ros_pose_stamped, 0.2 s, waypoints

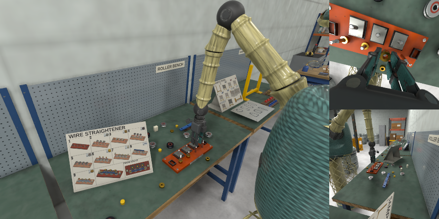R 523 -298 111, 1 0 -100, -35 -94 0, 25. Base. Camera 290 603 808, 41 -79 -46, -88 -47 2
pose: {position: {x: 0.5225, y: -0.2984, z: 0.1106}, orientation: {x: 0.984, y: -0.176, z: 0.004, w: 0.001}}
gripper: {position: 0.0248}
base: {forward: 0.0000, left: 0.0000, turn_left: 0.000}

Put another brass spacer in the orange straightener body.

pose: {position: {x: 0.5127, y: -0.2986, z: 0.0983}, orientation: {x: 0.984, y: -0.176, z: 0.001, w: 0.002}}
gripper: {position: 0.0161}
